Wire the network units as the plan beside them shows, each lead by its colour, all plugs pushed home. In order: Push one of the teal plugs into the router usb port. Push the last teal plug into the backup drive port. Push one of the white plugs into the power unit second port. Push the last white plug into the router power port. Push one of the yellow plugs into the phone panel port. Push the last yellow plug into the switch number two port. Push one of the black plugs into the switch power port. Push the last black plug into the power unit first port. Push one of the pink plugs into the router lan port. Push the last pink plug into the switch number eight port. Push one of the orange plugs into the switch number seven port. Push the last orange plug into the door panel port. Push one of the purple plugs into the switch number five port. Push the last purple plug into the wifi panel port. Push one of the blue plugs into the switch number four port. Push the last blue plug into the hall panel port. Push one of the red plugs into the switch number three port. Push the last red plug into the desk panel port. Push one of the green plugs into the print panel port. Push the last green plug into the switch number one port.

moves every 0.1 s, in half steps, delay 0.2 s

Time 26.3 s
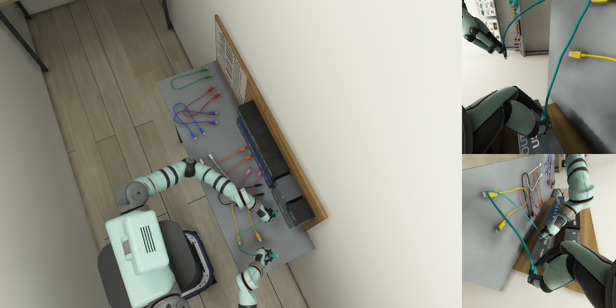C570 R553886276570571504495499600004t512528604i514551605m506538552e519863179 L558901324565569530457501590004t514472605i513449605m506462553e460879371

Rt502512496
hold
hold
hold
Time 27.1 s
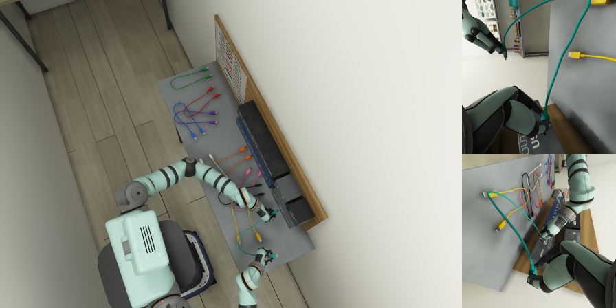C570 R553886276570571504495499600004t512528604i514551605m506538552e519863179 L559900324564571528460499592004t514472605i513449605m506462553e461877372

L507494507t499489496i502512496
L507494507500504502500
R498496500 L506496503
L506496503
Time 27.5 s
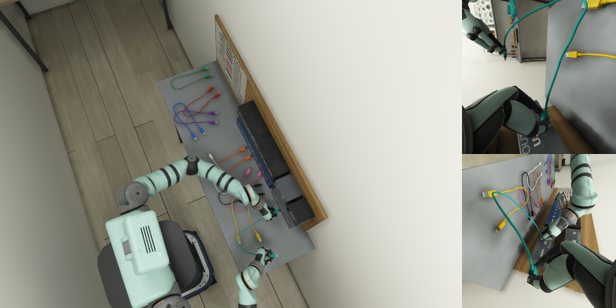C570 R553886276570571503496499600004t512528604i514551605m506538552e519864179 L561900325563573526465497594004t513472604i513449605m506462553e463873372

hold
Lt500486496i503514495
Lt500484494i503517493
Lt500481493i503519492
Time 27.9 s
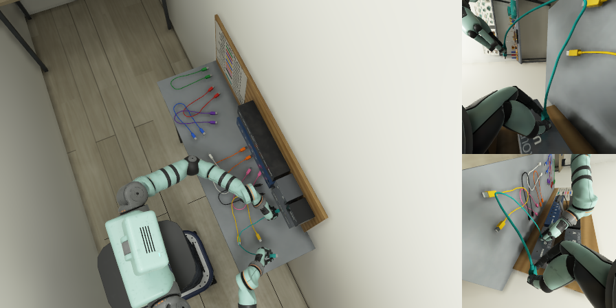C570 R553886276570571503496499600004t512528604i514551605m506538552e519863179 L562900326563573526466497594004t514472604i514449605m506462553e464873372

Rt503512496i501489496 Lt500479491i503521490
Lt501476490i505523489
Lt501475489i505524488
hold
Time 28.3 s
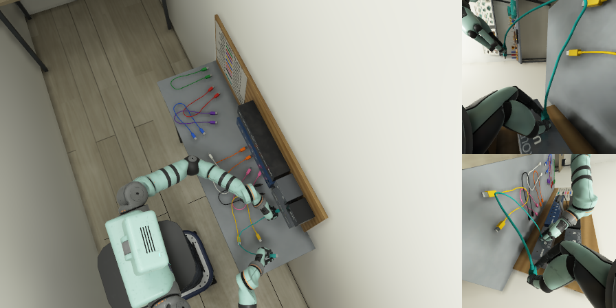C570 R553886276570571503496499600004t513528604i513551605m506538552e519863179 L562900326563573526466497594003t514472604i513449605m506462553e464873372

hold
L496496498
L489496495
L487496493t500478491i504521491
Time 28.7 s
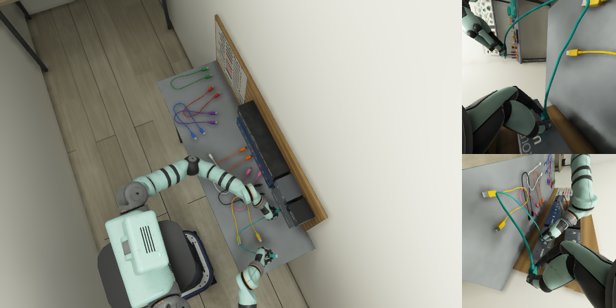C570 R553886276570571503496499600004t514528604i513552605m506538552e519863179 L561900325563573526466497594003t514472604i513449605m506462553e464873372

L485494493t499486495i502514495
Lt500489496i502511496
Rt500511496
L498498500
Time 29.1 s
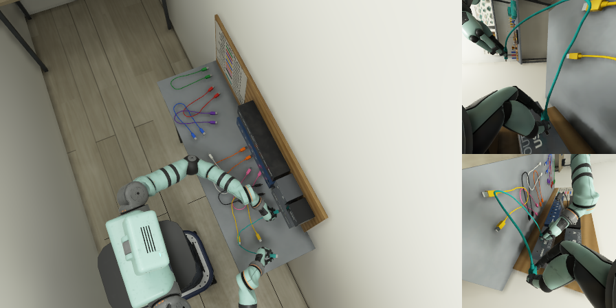C570 R553886276570571503496499600004t514528604i513552605m506538552e519863179 L559899324563573526466497594004t512472604i513449605m506462553e463873372

hold
hold
hold
hold
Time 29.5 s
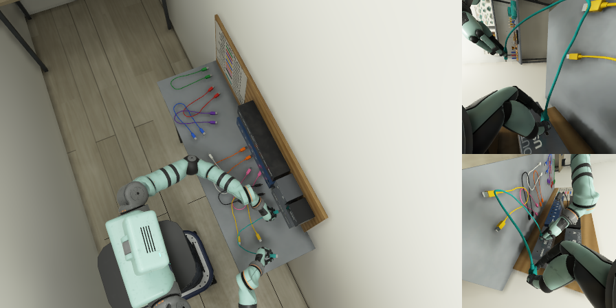C570 R553886276570571503496499600004t513528604i513551605m506538552e519863179 L560900324563573526466497594004t512472604i513449605m506462553e463873372

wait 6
L496498502496494498500
L496500502490490497500
L498502502488490497500t503489497
L500500504489490495500
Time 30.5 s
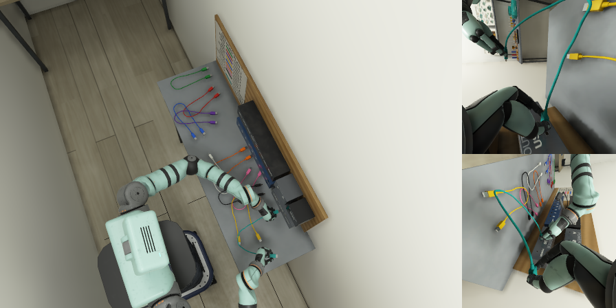C570 R553886276570571503496499600004t513528604i513551605m506538552e519863179 L559900324563573526463499593004t512472604i513449605m506462553e462875372

L503500506492490497500
L505500506494494497500
L507498505
L507496505
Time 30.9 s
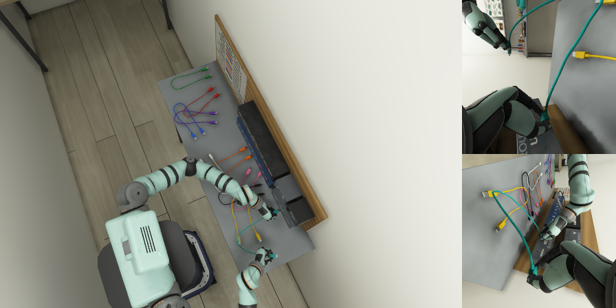C570 R553886276570571503496499600004t513528604i513551605m506538552e519863179 L560901325563574525457507590004t513473604i513449605m506462553e461877372

L504496504t500486495
Lt500483494i502514495
Lt500481493i503516494
Lt500479491i503519492
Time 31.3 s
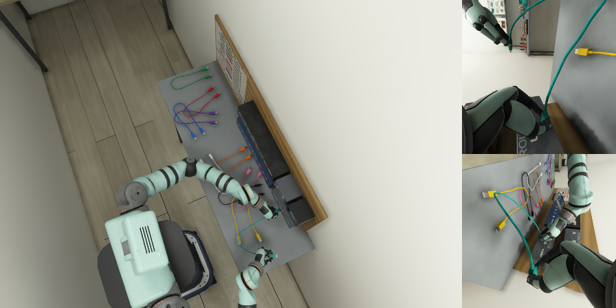C570 R553886276571571503496499600004t513528604i513551605m506538552e519863179 L561900326563574524456508590004t515473604i514450605m506462553e461877371

Rt499511497i502488496 Lt500476490i503521491
Lt501474489i502523489
Lt502476489i500524488
hold
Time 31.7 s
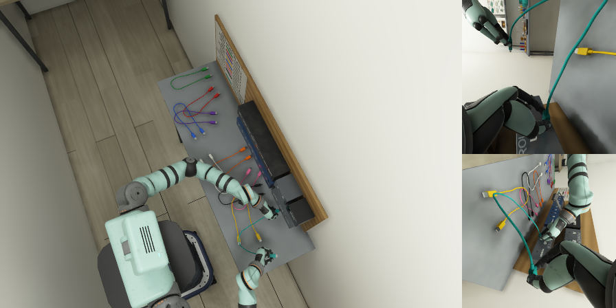C570 R553886276570571503496499600004t513528604i513551605m506538552e519863179 L562901326563574524456508590003t514471604i517449605m506462553e461877371

hold
Rt502512496
hold
hold
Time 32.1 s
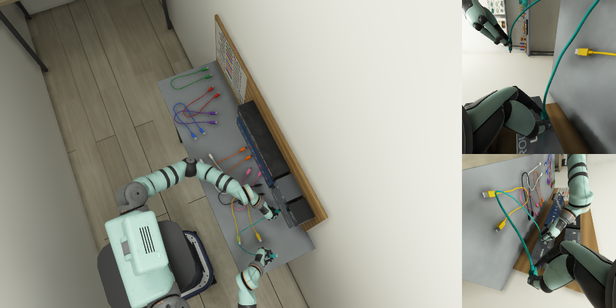C570 R553886276570571503496499600004t511528604i513551605m506538552e519863179 L561901326563574524456508590003t514471604i513449605m506462553e461877371

hold
L502498504
hold
hold
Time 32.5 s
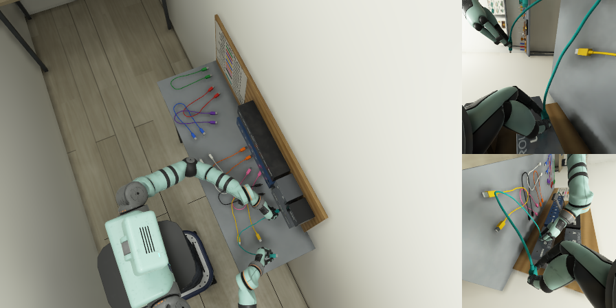C570 R553886276570571503496499600004t512528604i513551605m506538552e519863179 L561901326563574524456508590003t514471604i513449605m506462553e462877371

hold
L498498502t501476489
L492498499
L488498497
R496496500 L486496497t501479491i504522490
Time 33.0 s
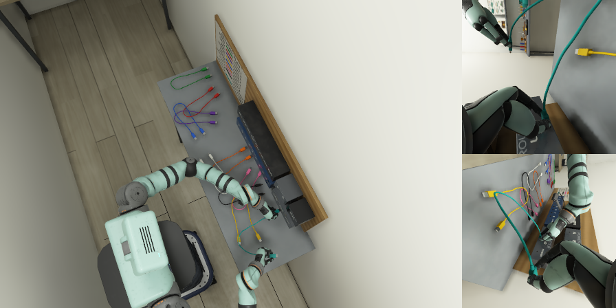C570 R553886276570571503496499600004t512528604i513551605m506538552e519864179 L561901325563574524456508590003t514471604i513449605m506462553e461877371

L490496497t500487496i503514495
L494496499t500490497i502511496
hold
hold
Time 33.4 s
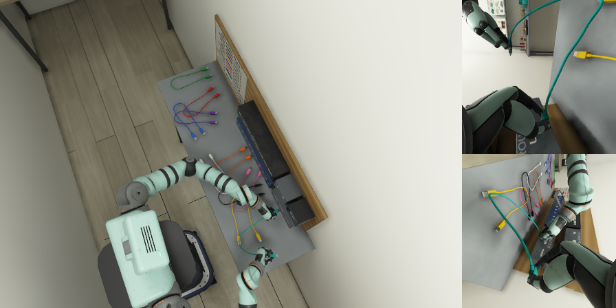C570 R553886276570571503496499600004t512528604i513551605m506538552e519863179 L560901325563574524456508590004t512472604i514449605m506462553e460878372

Lt502488496
hold
hold
hold
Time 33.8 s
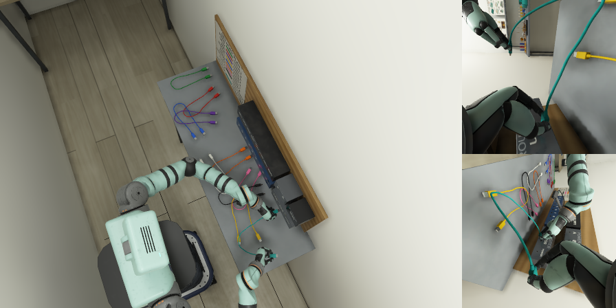C570 R553886276570571503496499600004t512528604i513551605m506538552e519863179 L560901325563574524456508590004t512473604i514449605m506462553e460878372

hold
hold
hold
hold
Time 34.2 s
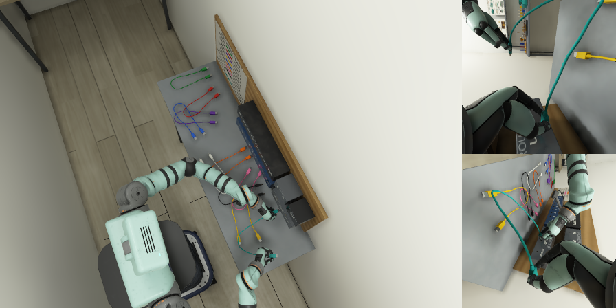C570 R553886276570571503496499600004t512528604i513551605m506538552e519863179 L560901325563574524456508590004t512473604i514449605m506462553e460878372

hold
Rt503512496i502489496
hold
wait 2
Lt503488497
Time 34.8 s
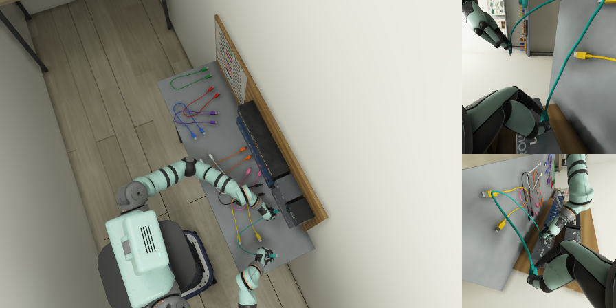C570 R553886276570571503496499600004t513528604i513551605m506538552e519863179 L560901325563574524456508590004t512473604i514449605m506462553e460878372

hold
hold
hold
hold
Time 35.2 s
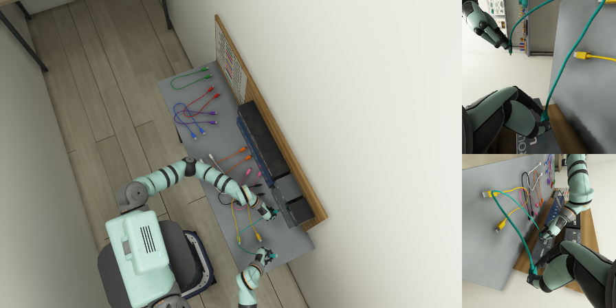C570 R553886276570571503496499600004t513528604i513552605m506538552e519863179 L560901325563574524456508590004t513473604i514449605m506462553e460878372

hold
hold
L498496500500498500500
L500496500500496498500
L500494500498496496500
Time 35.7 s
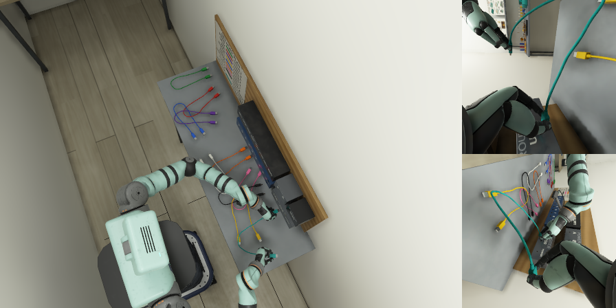C570 R553886276570571503496499600004t513528604i513552605m506538552e519863179 L560901325563574524456508590004t513473605i513449605m506462553e460878372

L500494500498496496500
L502496502
L506496503
L507496505
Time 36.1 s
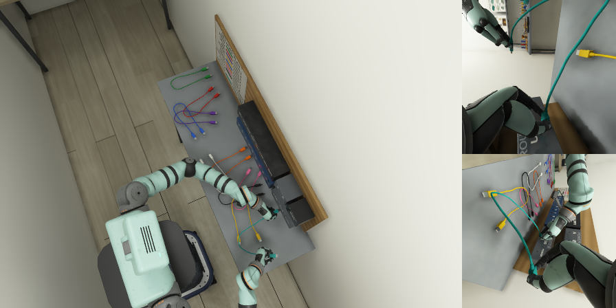C570 R553886276570571503496499600004t513528604i513552605m506538552e519863179 L560900325564573525454510588004t513473605i513449605m506462553e460879371

L507496505
Lt501488496i501510497
Lt500485495i502513496
Lt500482493i502515494
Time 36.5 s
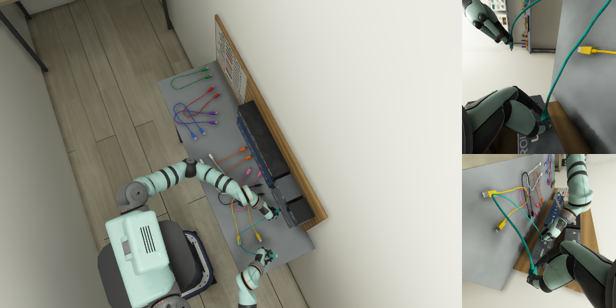C570 R553886276570571503496499600004t513528604i513552605m506538552e519863179 L562900326564573526454510588004t515473605i514449605m506462553e461878371

Lt500481492i503518493
Lt501478491i504521491
Lt501476489i504523489
Lt502475489i505524489
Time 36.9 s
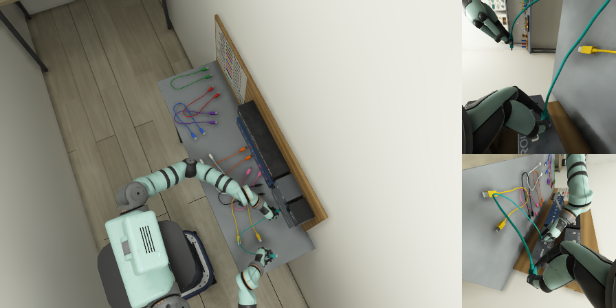C570 R553886276570571503496499600004t513528604i513552605m506538552e519863179 L562900326564573525454510588003t514472604i513449605m506462553e461878371

hold
Lt501476489
hold
Rt500512496
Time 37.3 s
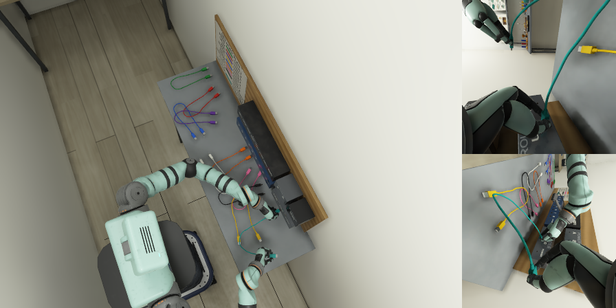C570 R553886276570571503496499600004t513528604i513552605m506538552e519863179 L562900326564573525454510588003t514471604i513449605m506462553e461878371

hold
L503498506t502471485i506528485
L509500507i506529484
L513500509t502470485
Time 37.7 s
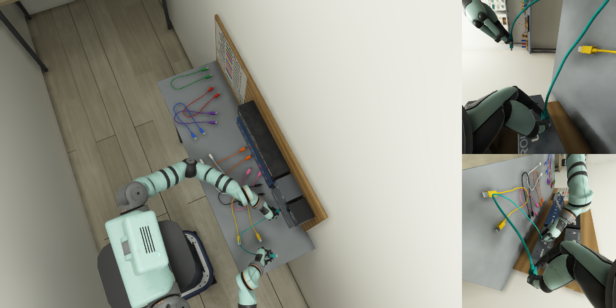C570 R553886276570571503496499600004t512528604i513552605m506538552e519863179 L562900326564573525454510588003t514471604i513449605m506462553e461878371

L515500512
L520500514
L524502516t501470484
L517502512
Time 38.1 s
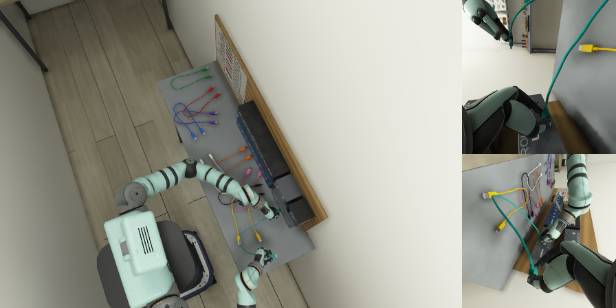C570 R552886276571571503496499600004t512528604i513552605m506538552e519864180 L564900326564573525454510588001t516470604i514450605m506462553e463877370

hold
L503500506
L494502503
L492502501500498500500
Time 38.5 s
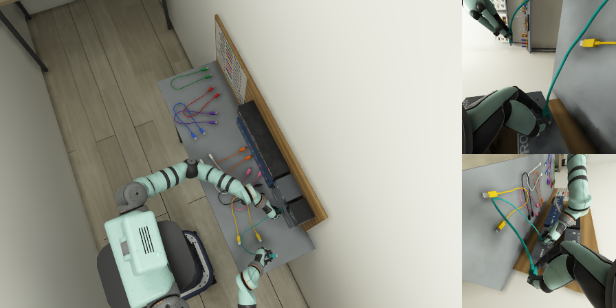C570 R553886276571571503496499600004t512528604i513552605m506538552e519864180 L565900327564573525454510588001t516470603i514451604m506462553e463876370

L494500501
hold
hold
hold
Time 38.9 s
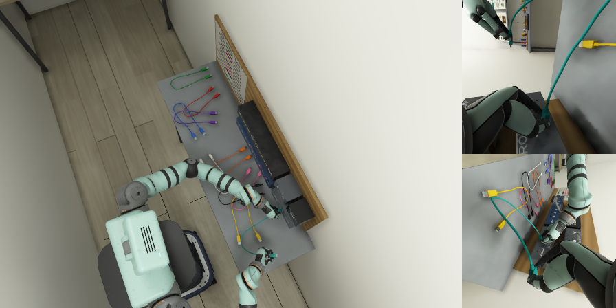C570 R553886276570571503496499600004t512528604i513552605m506538552e519863179 L564900327564573526453510588002t514470603i513449605m506462553e462877370

Lt503475488i505526487
Lt502482493i503520492m500500499
Rt502512496 L500498502t503478490i505523489
L504496504500502500500t503474487i503527485
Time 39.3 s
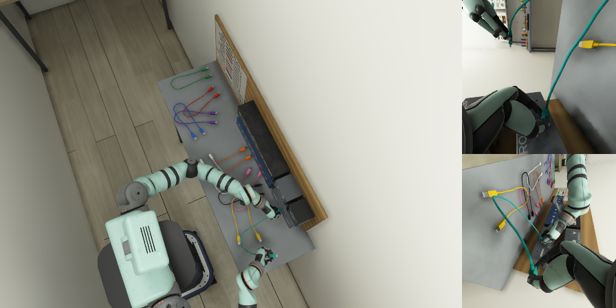C570 R553886276570571503496499600004t512528604i513552605m506538552e519863179 L564900327564573526453509588003t514471604i515449605m506462552e462877370

L507496505500504502500t503470484i501530482
L511496509t504467482i506532481m500500501
L513498511498502502500
L517498512
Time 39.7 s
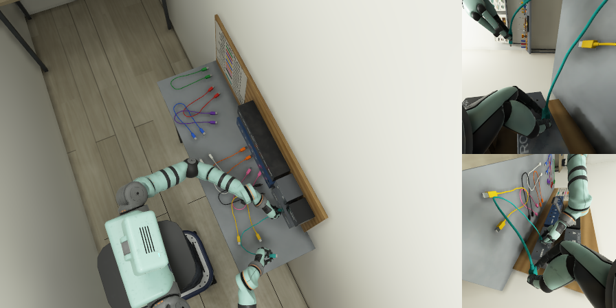C570 R552886276571571503496499600004t513528604i513552605m506538552e519863179 L565900327563573525455509589003t517471604i514450605m506462552e463876370

L517500512
L513502511500500500500
L507502507
L498502504
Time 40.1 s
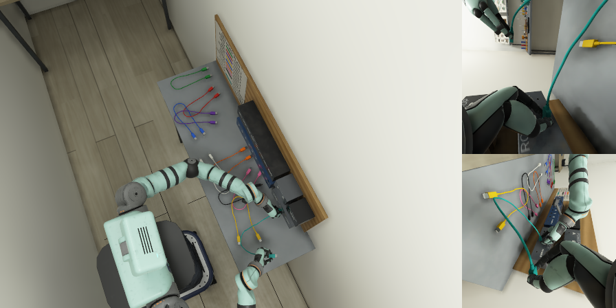C570 R552886276571571503496499600004t513528604i513552605m506538552e519864180 L566900327563574523456509589002t519471604i514450605m506462553e464874370

L496500502
L498500502
hold
hold
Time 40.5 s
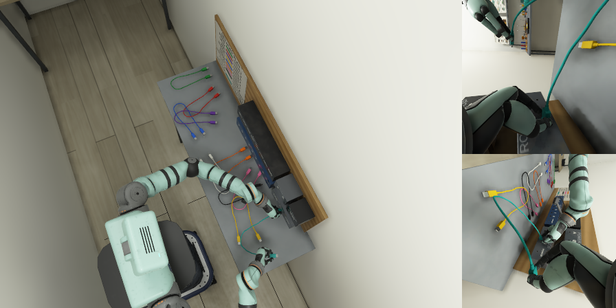C570 R553886276570571503496499600004t513528604i513552605m506538552e519864179 L565900327563574523456509589002t517471604i513449605m506462553e464875370

hold
hold
R494482521498492502500 L500498504t501476489i505524488
R490464543498482504500 Lt500493498i501507498
R488448564500476504500 Lt500501500i500499500
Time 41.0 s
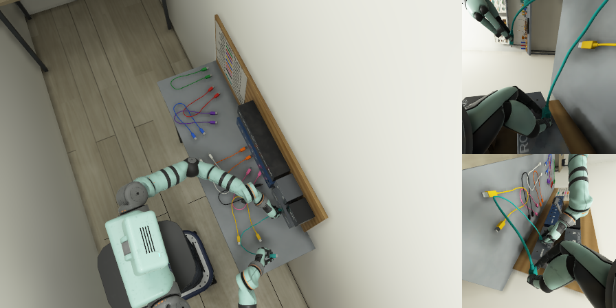C570 R553886276570571504495500600004t513528604i513552605m506538552e520863181 L565900327563574523456509589002t517471604i513449605m506462553e463875370

R486438576503472506500 L498494502t500501500i500499500
R486436582501468508500t502513496i502487496 L490480499t500502500i500499500
R492440581501468506500t502516495i502485495m500500501 L475462493t496495499i501505499m499501510
R512456573503476506500t503518493i503482493 L448456479t497484495i502516494m500501507
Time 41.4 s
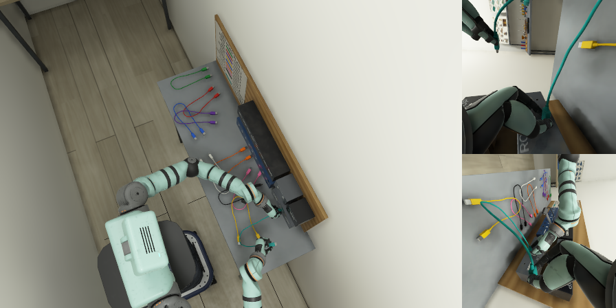C570 R550875291565574517476499597004t513528604i513552605m506538552e528856193 L565899327562574524456509589006t517473604i513447605m506462553e463875371

R533474563502482504500t503520492i503480492 L423454472t499475490i504525489m500500503
R547492547t503522490i504477490 L412448481502494500500t498504502i499497502m500500503
R552504533t503525489i505475488 L409440497504486502500t498504503i499496503
R546506521t503524489 L418434521506478501500t499505502
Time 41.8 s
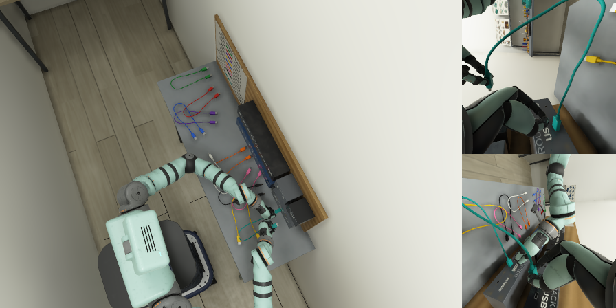C570 R555868307558576528460497592003t513529604i513552605m506538553e533854206 L552890323563574524455509589000t514464602i515457602m506463559e457875377

R535504512 L426432540508472501500t501487495i502513495m500499500
R519500506 L431432549508470503500t500499500i500501500m500500501
R504498502500500500500t503521491i504478490 L435434551508470503500t500492498i501507498m500500499e483458532
Rt502514495i503485495m500500499 L446442544508474501500t502486494i503513494m500500497
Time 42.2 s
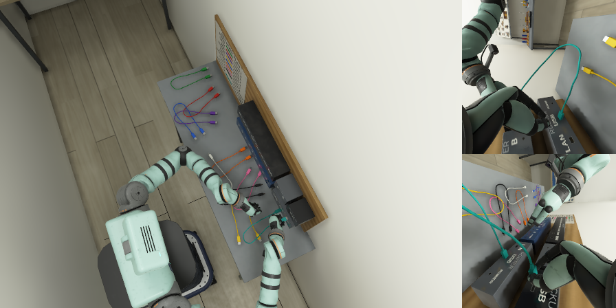C570 R565869311558576528460497592003t513529604i513552605m506538553e533855211 L535876330557572538440505580000t513465603i514456604m505463561e452868386

Rt501510496i502488496 L461456532506480501500t500503501i500498501m500500501
L478476518
L492492505
Ri501488496
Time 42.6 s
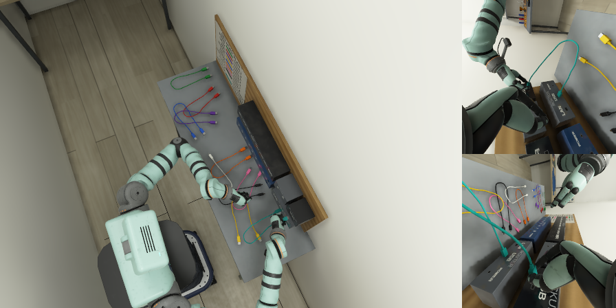C570 R565869311558576528460497591004t513529604i514552605m506538552e533855211 L525866338550571550428501569000t513465604i514455605m505463561e449861390

hold
hold
hold
hold
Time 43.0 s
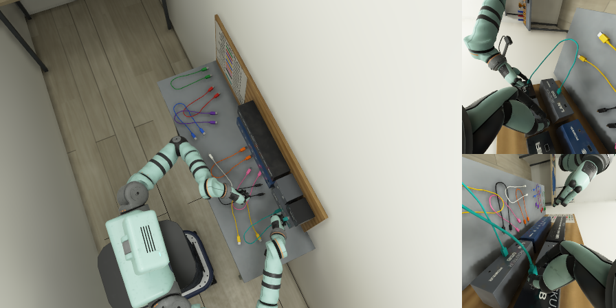C570 R565869311558576528460497592004t513528604i513552605m506538552e533855211 L525866339549571551428501569000t513468604i514453606m505463563e450861390

hold
L498496498
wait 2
R502498500498496502500
R504498500499492506500
R504498502497492508500
